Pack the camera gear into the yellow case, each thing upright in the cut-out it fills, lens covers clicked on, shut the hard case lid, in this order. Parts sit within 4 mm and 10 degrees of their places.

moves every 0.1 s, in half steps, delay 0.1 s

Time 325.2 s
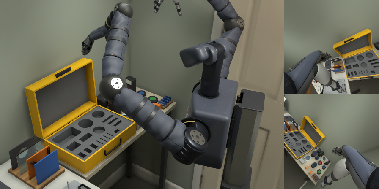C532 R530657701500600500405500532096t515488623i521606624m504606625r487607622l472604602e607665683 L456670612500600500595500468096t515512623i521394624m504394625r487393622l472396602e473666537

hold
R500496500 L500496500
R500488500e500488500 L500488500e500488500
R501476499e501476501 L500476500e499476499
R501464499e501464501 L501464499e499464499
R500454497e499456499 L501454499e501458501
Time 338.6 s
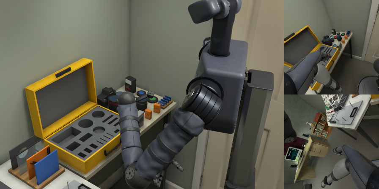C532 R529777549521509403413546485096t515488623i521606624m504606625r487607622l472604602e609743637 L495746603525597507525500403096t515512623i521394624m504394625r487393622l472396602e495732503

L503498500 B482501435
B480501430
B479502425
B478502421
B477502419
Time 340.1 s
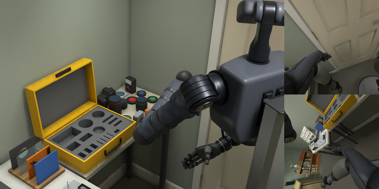C532 R559777568444509418429546553096t515488623i521606624m504606625r487607622l472604602e678743570 L576746630522597486447500415096t515512623i521394624m504394625r487393622l472396602e503732562

B490501464
B493501473
B495501482
R497500500 L496500501
B504501498
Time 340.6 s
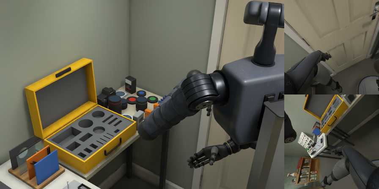C532 R564777569437509423434546560096t515488623i521606624m504606625r487607622l472604602e682743560 L585746628521597484439500421096t515512623i521394624m504394625r487393622l472396602e507732567

L497500500 B513501500
B524500499
B534500497
B543500497
B551500498
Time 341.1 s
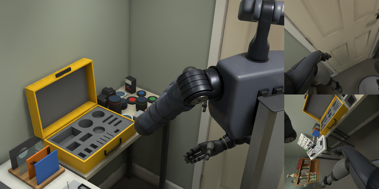C532 R558777581437509423434546559096t515488623i521606624m504606625r487607622l472604602e677743574 L579746641521597485440500420096t515512623i521394624m504394625r487393622l472396602e501732579

B558500499
B563500500
B567500500
B568500500
B568500500
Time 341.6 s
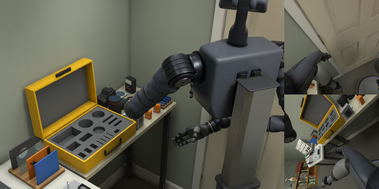C532 R546777613437509423434546559096t515488623i521606624m504606625r487607622l472604602e665743606 L567746673521597485440500420096t515512623i521394624m504394625r487393622l472396602e489732611

B566500501
B562500501
B556500501
B549500500
B541500500
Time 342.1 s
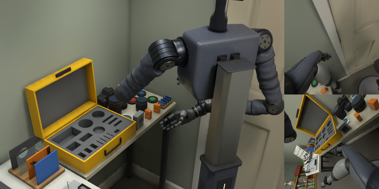C532 R536777641438509422433546558096t515488623i521606624m504606625r487607622l472604602e655743631 L556746701521596485440500420096t515512623i521394624m504394625r487393622l472396602e480732635

B532500500
B521500500
B510500500
hold
hold
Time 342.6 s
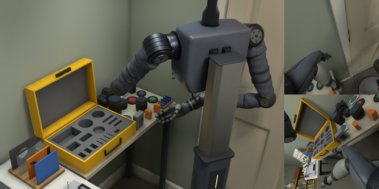C532 R531777653438509422433546559096t515488623i521606624m504606625r487607622l472604602e650743645 L552746713521596484440500420096t515512623i521394624m504394625r487393622l472396602e475732650

hold
hold
hold
hold
hold
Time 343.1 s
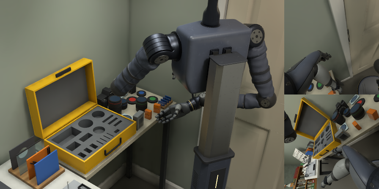C532 R531777652438509422433546558096t515488623i521606624m504606625r487607622l472604602e650743645 L552746712521597485441500420096t515512623i521394624m504394625r487393622l472396602e475732649

R501500499
hold
hold
hold
Li501500500r500513502l500503502
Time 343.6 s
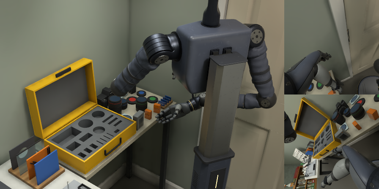C532 R531777652438509422433546558096t515488623i521606624m504606625r487607622l472604602e650743645 L552746712521597485441500420096t515512623i521394624m504394625r487393622l472396602e475732649

Li502500500m501500500r501546492l502524507
Li502500500m502500500r502561468l506556494
Lr502549450l507560465
Lr502521459l504537454
Ll501508468
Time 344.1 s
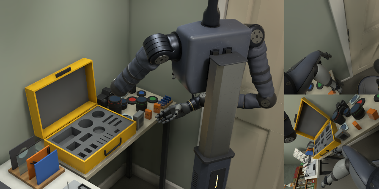C532 R532777652438509422433546558096t515488623i521606624m504606625r487607622l472604602e650743645 L552746712521597485441500420096t515512623i523394624m506394625r490461576l479462574e475732649

Lr500500494l500499486
Lt500499501i500503501m500502500r500499494l501499494
L487506499500498500500t500495501i500507501m500505500
L469514500501496501500t500495501
L442524501501494504500t500495501m500505500
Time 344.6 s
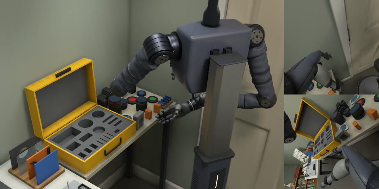C532 R532777652438509422433546558096t515488623i521606624m504606625r487607622l472604602e650743645 L549748712521597485442500419094t515508624i523401625m506398625r490460567l479461559e473732647

L417536501501490504500t500493501m500502500r500500499
L404542502503486506500t500498500m500502500
L402542501503484509500
L404542502503484509500
L404544502503484509500
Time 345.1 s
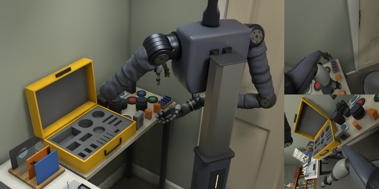C532 R531777652438509422433546558096t515488623i521606624m504606625r487607622l472604602e650743645 L524758713517598490452499412088t515505624i523402625m506401625r490460566l479461559e461728632

L404544502503484509500
L404542502503482509500
L404542502503482509500
L404542499503482509500
L404542502504482510500
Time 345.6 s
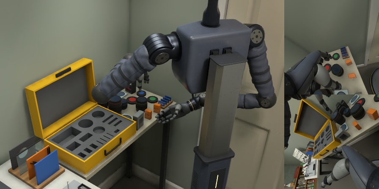C532 R531777652438509422433546558096t515488623i521606624m504606625r487607622l472604602e650743645 L498770714511599494467498406089t515505624i523402625m506401625r490460566l479461559e454723620

L405542501504482510500
L405542501504482510500
L404542502504480510500
L415538502503482509500
L431530501501486507500
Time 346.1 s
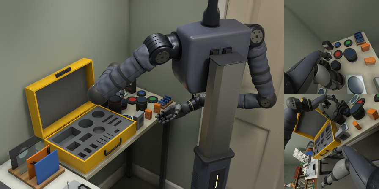C532 R531777652438509422433546558096t515488623i521606624m504606625r487607622l472604602e650743645 L473781714503600499484499401089t515505624i523402625m506401625r490460566l479461559e452721614

L450522501503490506500
L467514501501494504500
L483508500500496503500
hold
hold
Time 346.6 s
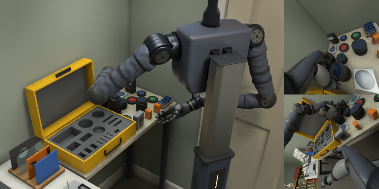C532 R532777652438509422433546558096t515488623i521606624m504606625r487607622l472604602e650743645 L464784715500600500489500401089t515505624i523402625m506401625r490460566l479461559e452720613

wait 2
L503508503
L504516504
L503522503501502499500
L499526501
L500530500
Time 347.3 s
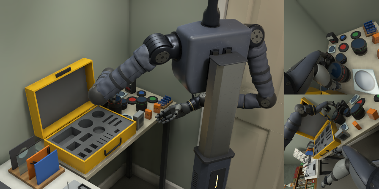C532 R532777652438509422433546558096t515488623i521606624m504606625r487607622l472604602e650743645 L465787715500600500489500401089t515505624i523402625m506401625r490460566l479461559e453722614

L500530500
L500522500
L500512500
hold
hold
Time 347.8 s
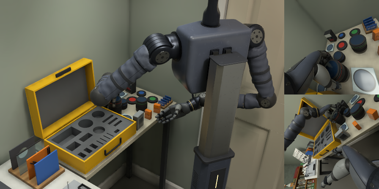C532 R532777652438509422433546558096t515488623i521606624m504606625r487607622l472604602e650743645 L465794715501600500488500401089t515505624i523402625m506401625r490460566l479461559e455724615

hold
L499500499t500491500i501509500m500508500
Lt500487500i501512500m500512500
L497498500t500488500i500512500m500512500
Lt499497500i500512500m500512500
Lt500493500i499503500m500502500
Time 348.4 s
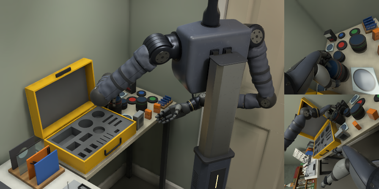C532 R532777652438509422433546558096t515488623i521606624m504606625r487607622l472604602e650743645 L465794715501600500488500401070t516496624i524412625m506411625r490460566l479461559e454724615

L500494500t500479499i499507500m500506499r500499498l500500498
L500478497t502465496i499511499m500510498r500500497
L500454497t502464495i499515499m500514497r500500497l501500497
L500422494t502465495i498518499m500517497r500500497
L504400482i498519499r500500497l501499498
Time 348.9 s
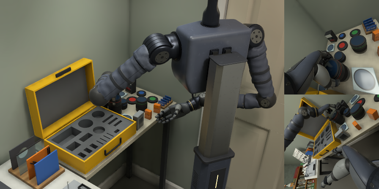C532 R531777652438509422433546558096t515488623i521606624m504606625r487607622l472604602e650743645 L465788715501600500489500401067t515494624i524412625m506411625r490460563l479461557e452721613

L516404456r500500497l500500498
L527426431r500500497l500500498
L536452414500500500500
L537468404r500499497l500499498
L532478398
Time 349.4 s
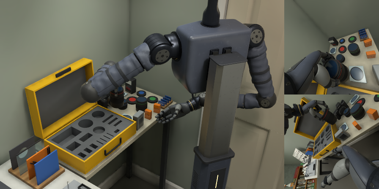C532 R531777652438509422433546558096t515488623i521606624m504606625r487607622l472604602e650743645 L469770701500600501489501401067t515494624i524412625m505412625r490460559l479461554e446709601

L519484400
L498488415r500499499l500499499
L478492432499498501500e469376491
L462492445
Re499500501 L442494456499502499500r499499499l500499499e469352556
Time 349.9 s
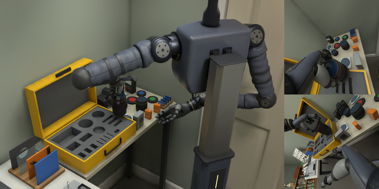C532 R531777652438509422433546558096t515488623i521606624m504606625r487607622l472604602e650743645 L470766676499600501490501400067t515494624i524413625m505412625r490459557l478459552e437674590

L422496464e487382544
L397494473e500420517
L393498477
L394500484
L395504488
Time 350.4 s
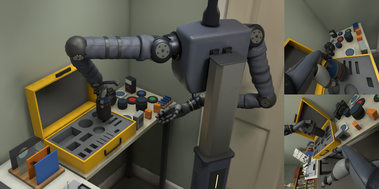C532 R532777652438509422433546558096t515488623i521606624m504606625r487607622l472604602e650743646 L450766669501600501488501401067t515494624i524413625m505412625r490458556l478458551e435656595

L415512488
L438520488
L466522489
R501498499 L487518493
L499510499
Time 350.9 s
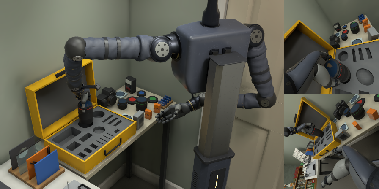C532 R531777652438509422433546558096t515488623i521606624m504606625r487607622l472604602e650743646 L429771665501600500489500401067t515494624i524413625m505412625r490458556l478458551e435659596

L500502500
hold
L501496501
hold
R501500499
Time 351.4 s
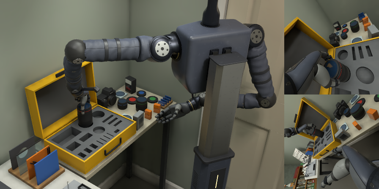C532 R531777652438509422433546558096t515488623i521606624m504606625r487607622l472604602e650743646 L429773665500600500489500401067t515494624i524413625m505412625r490458556l478458551e435661596

hold
L501496501
hold
Le501506493
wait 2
Le503502492
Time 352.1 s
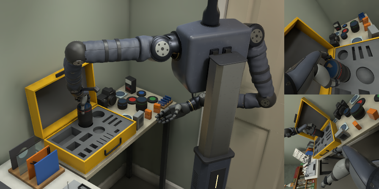C532 R531777652438509422433546558096t515488623i521606624m504606625r487607622l472604602e650742645 L429773665500600500489500401067t515494624i524413625m505412625r490458556l478458551e435662595

hold
L503496503
L504500501500500503500
L503502503
L503504503
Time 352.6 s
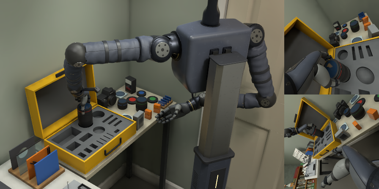C532 R531777652438509422433546558096t515488623i521606624m504606625r487607622l472604602e650742646 L429774665499600500489500401067t515494624i524413625m505412625r490458556l478458551e435663594

L501506501
L501508501
L501508501
L503508500
L501506501
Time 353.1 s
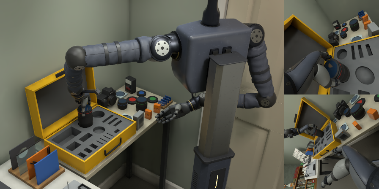C532 R531777652438509422433546558096t515488623i521606624m504606625r487607622l472604602e650742645 L429777665499600500489500401067t515494624i524413625m505412625r490458556l478458551e436667593

L501506501
L501508501
L501508501
L501508501
L500506503
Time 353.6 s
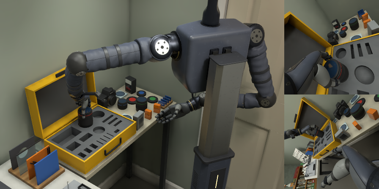C532 R531777652438509422433546558096t515488623i521606624m504606625r487607622l472604602e650742646 L429780665499600500489500401067t515494624i524413625m505412625r490458556l478458551e437673590

L500508500
L500508500
L501508501
L501506501
L501506501
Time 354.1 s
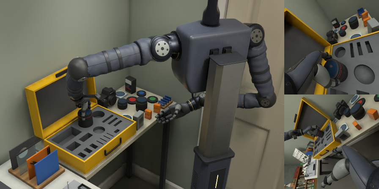C532 R531777652438509422433546558096t515488623i521606624m504606625r487607622l472604602e650742646 L429783665499600500489500401067t515494624i524413625m505412625r490458556l478458551e438677589

L503508500499500501500
L503506500
L501506501
L501508501
L500508500
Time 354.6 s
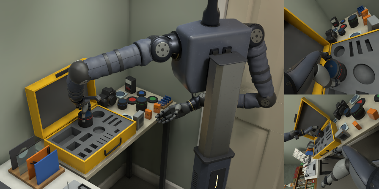C532 R531777652438509422433546558096t515488623i521606624m504606625r487607622l472604602e650742646 L429786665499600500489500401067t515494624i524413625m505412625r490458556l478458551e438681588

L500506500
L503506500
L503506500
L500504500
L500502500
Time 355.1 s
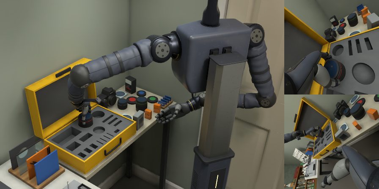C532 R531777652438509422433546558096t515488623i521606624m504606625r487607622l472604602e650742646 L429789665499600500489500401067t515494624i524413625m505412625r490458556l478458551e439684588

L503500500
L503498500
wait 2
L501500499t501482499i498509500m501508499
Lt500499500i500500501m500501500
L501498499t500501500i500499500m500499500
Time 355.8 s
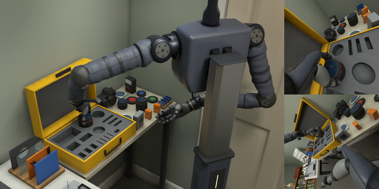C532 R531777652438509422433546558096t515488623i521606624m504606625r487607622l472604602e650742646 L429790665499600500489500401067t515495624i524413625m505412625r490458556l478458551e439685588

Lt500503500i500498500m500498500
L500498500t500503500i500497500m500497500
L500494500t500508500i500492500m500492500r500501502l500501501
L500486500t500506500m501493500r501503503l501502505
L500476500m501496500r500501506l500501503
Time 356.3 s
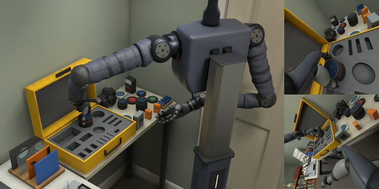C532 R531777652438509422433546558096t515488623i521606624m504606625r487607622l472604602e650742646 L429789665499600500489500401082t515502624i524405626m505405626r490459557l478459552e439683588

L500470500i499499500m501500500r500501504l501502505
L501470499t500499500r500500503l501501504
L500480500r500500502
Lr500500502l500500502
Lr500500502l500500502
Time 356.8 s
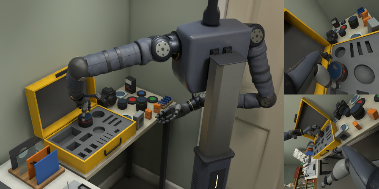C532 R531777652438509422433546558096t515488623i521606624m504606625r487607622l472604602e650742646 L429782665498600500489500401085t515503624i524403626m506403626r490460563l479461558e437676589

Lr500500502
L501496501t500496500i500503500m500504500r500500502
L506484506503494500500t500495500i500504500m500505500
L516472507503486500500t500495500
L541472507503478500500t500496500i500503500m500504500
L568478506504470501500i500503500e484440544
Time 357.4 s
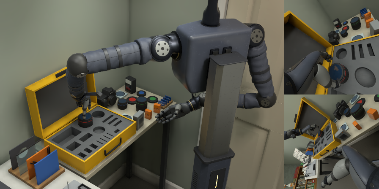C532 R531777652438509422433546558096t515488623i521606624m504606625r487607622l472604602e650742646 L430779666499600501494501400076t515498624i523407626m506407626r490460566l479461560e436671591

L592484502506466503500i500503500
L603490499506466503500t500496500i501500500m500502500
L585492500506470503500t499500500m500501500e509546466
L557498500503474503500t500501500i500501500e532592410
L544498507504480501500e547608403
